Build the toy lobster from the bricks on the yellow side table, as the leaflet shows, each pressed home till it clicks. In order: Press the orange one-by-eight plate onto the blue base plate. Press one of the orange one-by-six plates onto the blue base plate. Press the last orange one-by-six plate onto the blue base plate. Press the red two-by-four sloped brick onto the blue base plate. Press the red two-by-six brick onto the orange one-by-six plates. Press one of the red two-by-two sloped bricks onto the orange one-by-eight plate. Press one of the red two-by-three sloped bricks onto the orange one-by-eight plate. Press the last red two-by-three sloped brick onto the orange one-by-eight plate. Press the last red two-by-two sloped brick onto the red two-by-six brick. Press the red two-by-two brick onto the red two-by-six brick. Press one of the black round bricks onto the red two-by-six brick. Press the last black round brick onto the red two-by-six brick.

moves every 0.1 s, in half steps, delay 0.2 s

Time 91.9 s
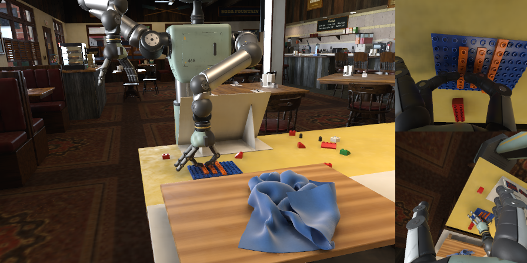C515 R418526558500600500574500567126t500425645i523574647m500574647r477574647e378437620 L504607515500600500598500521003t500513630i523397629m500492631r477397629e555504559

Lt500496500m500502500
Lt500496500
Lt500499499m500502499
Lt500498498i500502502m500506497r500503502
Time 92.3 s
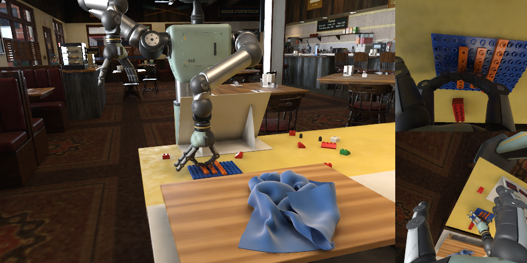C515 R418526558500600500574500567126t500425645i523574647m500574647r477574647e378437620 L504607515500600500598500521000t500509630i523397629m500494631r477398629e555504559

Lt500496497i500505505m500509495r500506505
Lt500495497i500508506m500509495r500506505
Lt500495497i500507506r500506505
Li500506505r500506505
Li500507505r500507505
Lr500507504
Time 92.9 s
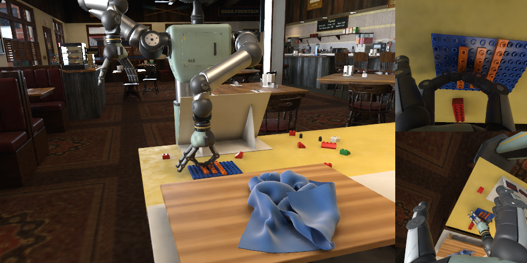C515 R418526558500600500574500567126t500425645i523574647m500574647r477574647e378437620 L504607515500600500598500521000t500509629i523404635m500496630r477404635e555504559

L502502502r500507504
L502508502i500504503r500507504
L502512502i500505503r500507504
L500514502i500504502r500507504
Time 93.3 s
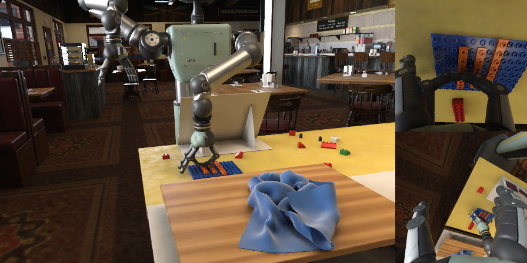C515 R418526558500600500574500567126t500425645i523574647m500574647r477574647e378437620 L504608514500600500598500521000t500509629i523411640m500496630r477412640e554505559

L502516502i500501500r500506503
L502516502i500501500
L502518502i500503501r500503501
L502516502i500505502
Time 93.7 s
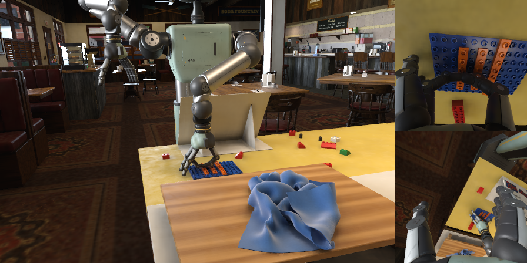C515 R418526558500600500574500567126t500425645i523574647m500574647r477574647e378437620 L504609514500600499598500521000t500509627i523415642m500496629r477420644e553506559

L502518502i500505502
Li500504502
L501520504
hold
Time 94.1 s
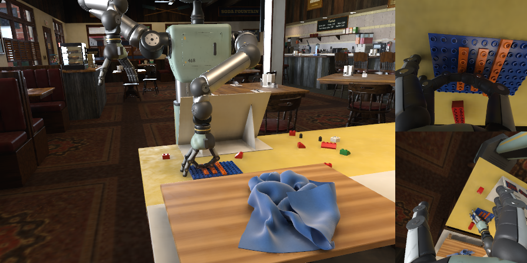C515 R418526559500600500574500567126t500425645i523574647m500574647r477574647e378437620 L504609514500600499598500521000t500509626i523420644m500496628r477421645e553506559

L501520504
hold
L501522504
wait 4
L502512502
L502502502
L502494502
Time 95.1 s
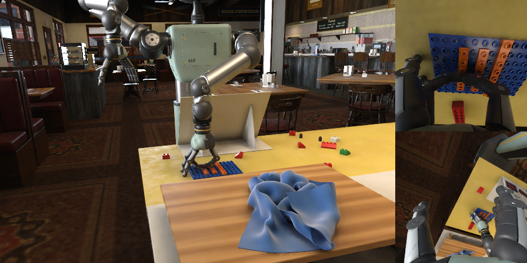C515 R418526558500600500574500567126t500425645i523574647m500574647r477574647e378437620 L504610514500600498598500521000t500509626i523421644m500497627r477422645e554506559

L501484504
L503474505500498500500
L504468503i500501500
L501498504
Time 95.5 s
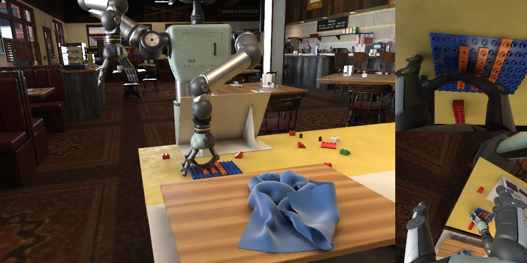C515 R418526558500600500574500567126t500425645i523574647m500574647r477574647e378438620 L504607514500600499598500521000t500509628i523422645m500496630r477422645e555505559

hold
hold
hold
hold
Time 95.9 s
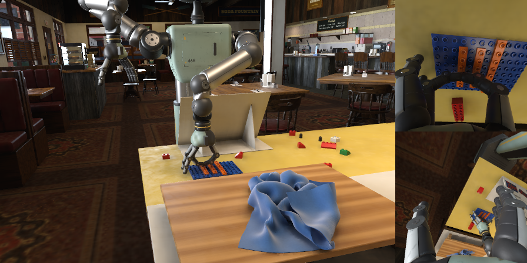C515 R418526558500600500574500567126t500425645i523574647m500574647r477574647e378437621 L504607514500600499598500522000t500509628i523423645m500496630r477422645e555505559

L509482506500502500500
L523468508500504500500t500500502i500496498m500502501r500497499
L552470516500506500500t500517512i500488494m500483511r500488493
L582480528500510500500t500533515i500479488m500467514r500482489
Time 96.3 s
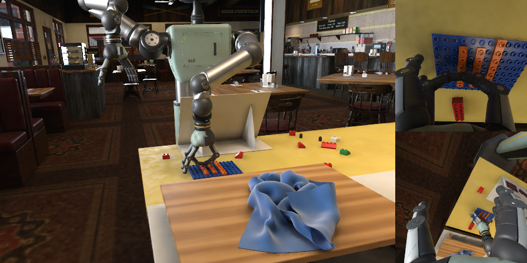C515 R418526558500600500574500567126t500425645i523574647m500574647r477574647e378437621 L505604515500600499598500520000t500509628i523423645m500496630r477422645e558502558

L598484532500512502500t500536513i500483489m500460513r500483489
L597484534500514500500t500528507i500487491m500469507r500485490e601478515
L596484532500514500500i500492493r500491493
L594484530502512500500
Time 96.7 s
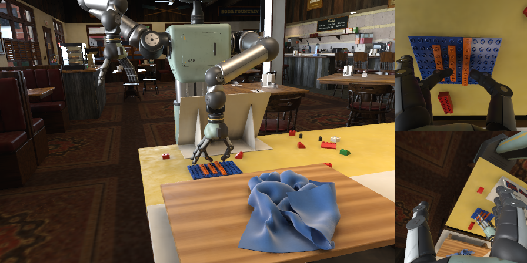C515 R418526558500600500574500567126t500425645i523574647m500574647r477574647e378438621 L522600520500600499599500513055t500537643i523404635m500464645r477405635e581498560

L594486530502512500500
L596486532500512500500t500502500e580478531
L597486534500512500500i500497498
L595484534500514500500
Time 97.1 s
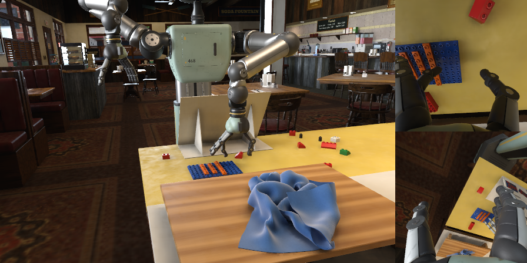C515 R418526558500600500574500567126t500425645i523574647m500574647r477574647e378438621 L543597526500600499600500503077t500548645i523401632m500453646r477398629e600494566

L591486533502514500500i500496496
L594484532502512498500i500498498
L596486532500512498500
L595492534500512500500e562482558
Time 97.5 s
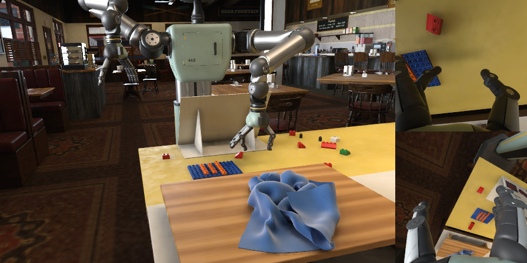C515 R418526558500600500574500567126t500425645i523574647m500574647r477574647e378437620 L564594533499600499600501493078t500549645i523398630m500453646r477398629e617490577

L592496542500512500500
L591498547500512500500
L589500549500512500500
L589500547500514500500
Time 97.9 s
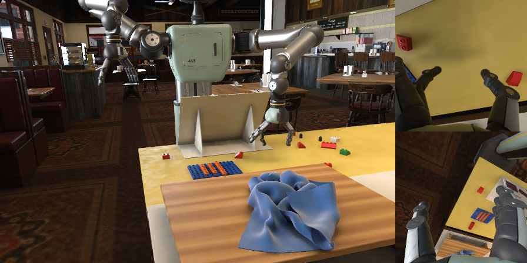C515 R418526558500600500574500567126t500425645i523574647m500574647r477574647e378438621 L584592541500600499599500483078t500549645i523397629m500453646r477398629e631487592

L587502545500514498500e539494566
L585502544500512498500
L585500544502512500500
L587500547502512500500
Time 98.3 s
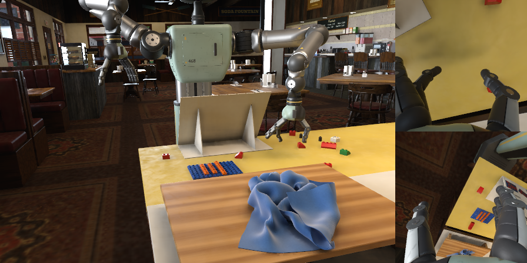C515 R418526558500600500574500567126t500425645i523574647m500574647r477574647e378438621 L603593551500600499596500473078t500549645i523397629m500453646r477398629e641486608

L587502547500512500500
L587502547500512500500e520500567
L587502547500512498500
L587504547500512498500
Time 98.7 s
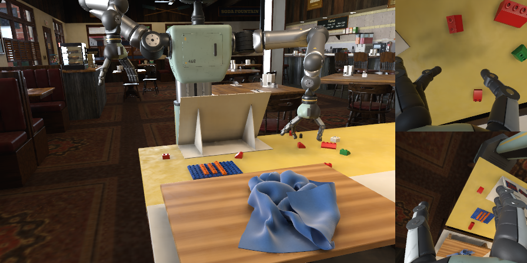C515 R418526558500600500574500567126t500425645i523574647m500574647r477574647e378438621 L623593561499600499594501465078t500549645i523397629m500453646r477398629e646487624

L587504547500512500500e511520563
L581506546500512500500
L564516538500510498500
L542526526500506498500
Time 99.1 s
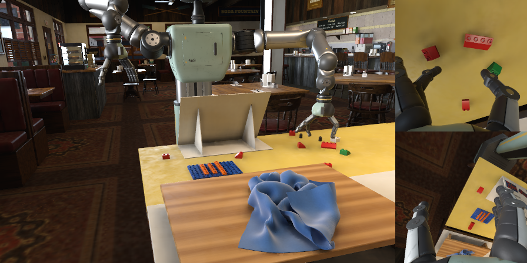C515 R418526558500600500574500567126t500425645i523574647m500574647r477574647e378438621 L642594571499600500590501456078t500549645i523397629m500453646r477398629e649490638

L520532514
L506530503
L500518500
L498504502498500500500
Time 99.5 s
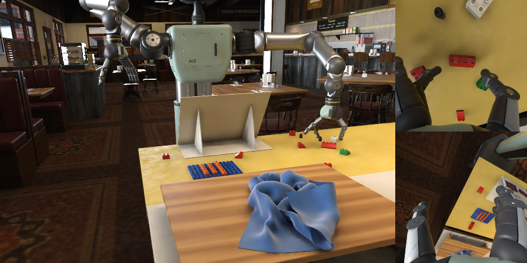C515 R418526558500600500574500567126t500425645i523574647m500574647r477574647e378438620 L650600575499600500588501452078t500549645i523397629m500453646r477398629e649492638

hold
hold
L500498500
hold
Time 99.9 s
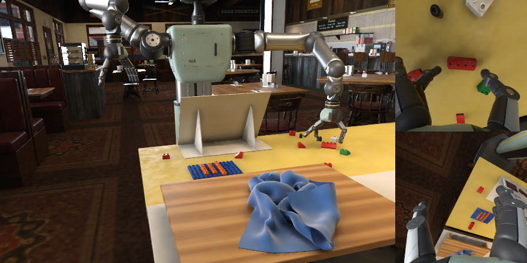C515 R418526558500600500574500567126t500425645i523574647m500574647r477574647e378438621 L650602575499600500588500452078t500549645i523397629m500453646r477398629e649492639

hold
L500502502
L501508504
L501512504
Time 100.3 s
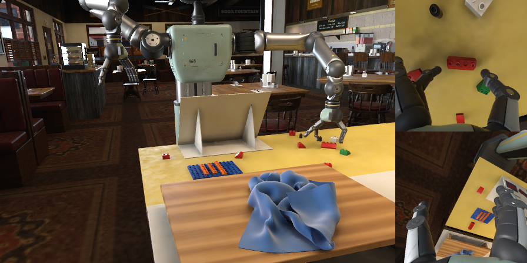C515 R418526558500600500574500567126t500425645i523574647m500574647r477574647e378438620 L650602575499600500588500452078t500549645i523397629m500453646r477398629e649492639

L501514504
L501516504
L499516504500500498500
L500512502
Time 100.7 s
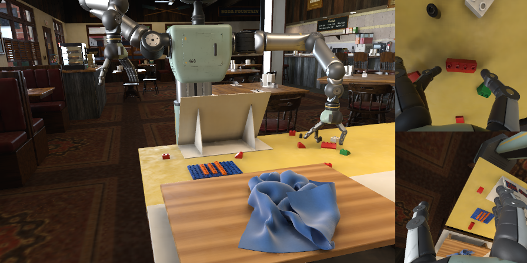C515 R418526558500600500574500567126t500425645i523574647m500574647r477574647e378438620 L651605576499600500588500452078t500549645i523397629m500453646r477398629e649493638

L500506502
hold
hold
hold
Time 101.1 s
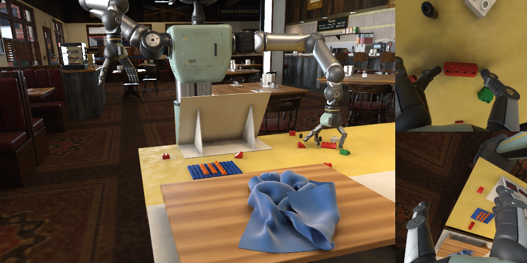C515 R418526558500600500574500567126t500425645i523574647m500574647r477574647e378438620 L651608576500600500588500452078t500549645i523397629m500453646r477398629e649494637

hold
hold
L496498499
L494498499
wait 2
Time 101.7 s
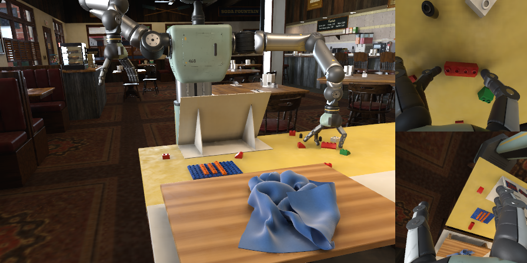C515 R418526558500600500574500567126t500425645i523574647m500574647r477574647e378438620 L650608576500600500588500452078t500549645i523397629m500453646r477398629e649494637

hold
Lt500497500m500504499
Lt500495498m500505497
Lm500505496
Lm500506494
Lt500497496m500505493
Lt500496493m500505493
Lt500496493m500504493
Lt500496496m500501500
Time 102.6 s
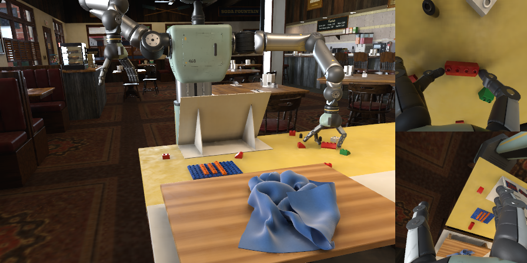C515 R418526558500600500574500567126t500425645i523574647m500574647r477574647e378438620 L650608576500600500588500452063t500543642i523397629m500463639r477398629e649494637

Lt500493502i500503502m500510500r500502502
Lt500486501i500506505m500520497r500506505
Lt500482500i500506505m500529492
Lt500481498i500506505m500526492r500506505
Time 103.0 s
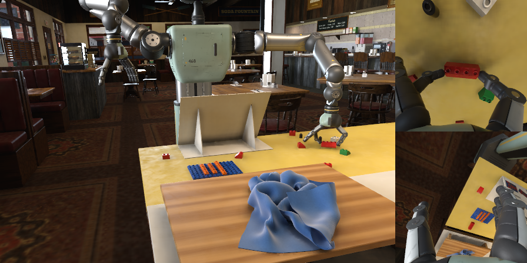C515 R418526558500600500574500567126t500425645i523574647m500574647r477574647e378438620 L650608576500600500588500452059t500540639i523399630m500463637r477398630e649494637

Lt500480493i500506505m500526489r500506505
Li500507505m500525489r500507505
Lt500479492i500507504r500507505
Li500507504r500507504
